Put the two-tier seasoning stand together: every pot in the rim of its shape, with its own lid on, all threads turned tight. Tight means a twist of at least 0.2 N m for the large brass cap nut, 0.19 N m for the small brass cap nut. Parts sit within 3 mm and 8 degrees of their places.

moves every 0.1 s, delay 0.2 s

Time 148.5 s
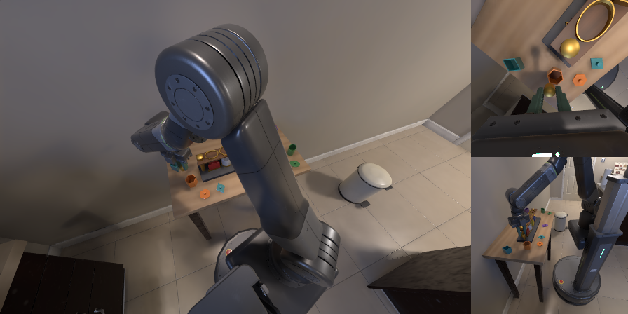C553 R446642344500600500598500479024e497524293 E554552

R538484517500458500500
R538486517501457500500
R539489518501457500500
R539490518501457499500
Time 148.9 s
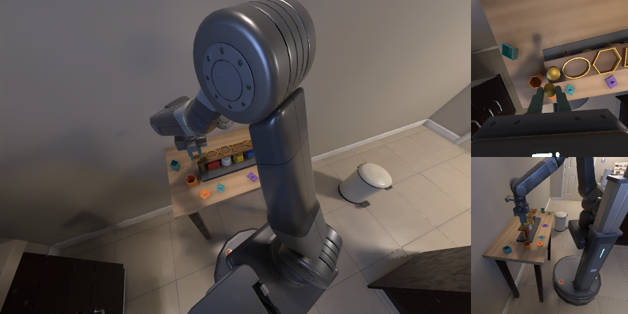C553 R461635351499600500592501539024e508519294 E554552

R539492518500457499500
R539494518500457500500
R539495518500457500500
R539496517501457500500
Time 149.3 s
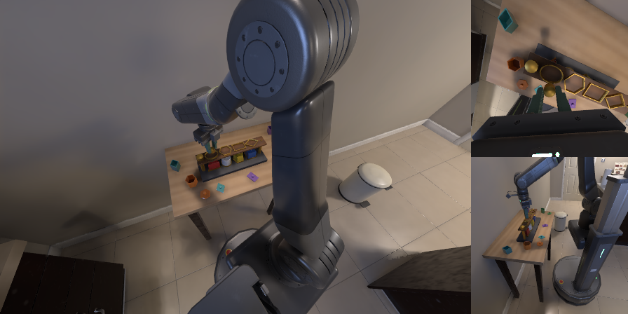C553 R478632359499600499550501586024e516517296 E554552

R539497517501456500500
R539498518501456499500
R539500518501457499500
R539502518500457500500
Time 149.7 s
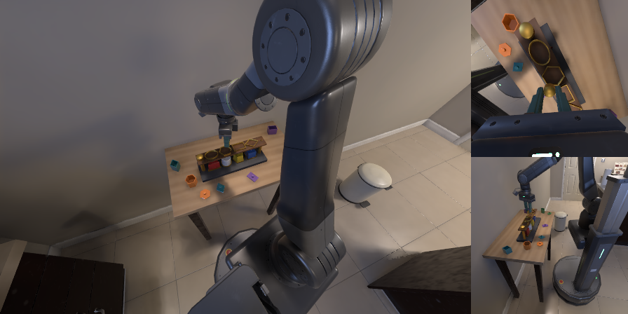C553 R494631367499600500488500599024e522516298 E554552

R539503518500457500500
R538504518501456500500
R538506517501456500500
R538508517501457500500
